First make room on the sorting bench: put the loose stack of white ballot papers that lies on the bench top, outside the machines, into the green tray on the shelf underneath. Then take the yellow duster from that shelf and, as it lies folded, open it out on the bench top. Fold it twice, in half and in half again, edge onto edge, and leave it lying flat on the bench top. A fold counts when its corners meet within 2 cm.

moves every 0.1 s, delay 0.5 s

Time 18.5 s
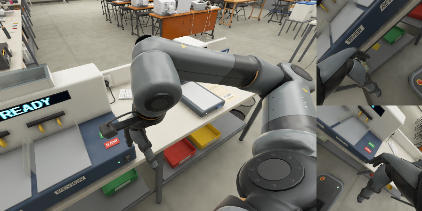C542 R491587306517595474449531580096t517487622i529606623m506607625r482607621e578554327 L402644249511597478545476414096t517513622i529394623m506393625r482393621e459622174 E467541

hold
R499500499
R497500497498502502500
R494500495495505505500e504500498
R492501492492507507500e506499496
R489501489489509509500e507499496
R485499487486512511500e509501495
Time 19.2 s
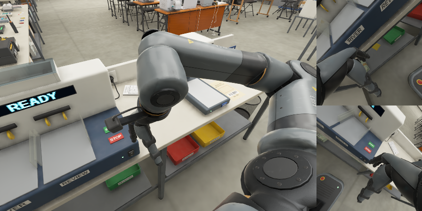C542 R492587306516595473450531581096t517487622i529606623m506607625r482607621e580554326 L403644251511597478544476413096t517513622i529394623m506393625r482393621e458622175 E468542

R482497486483516513500e509501494
R479494486480519515500e512500492
R478491485476521516500e512501491
R476487487472524516500e513500491
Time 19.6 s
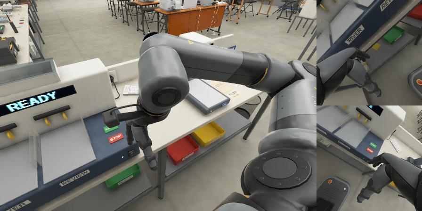C542 R489587303506593464454534582096t517487622i529606623m506607625r482607621e581554325 L403644251511597478544476413096t517513622i529394623m506393625r482393621e458622175 E468542

R475482491469528516500e513499490
R474478497465530516500e514498489
R475474503461533516500e514497488 Le501499499
R477472512458535515500e514496487
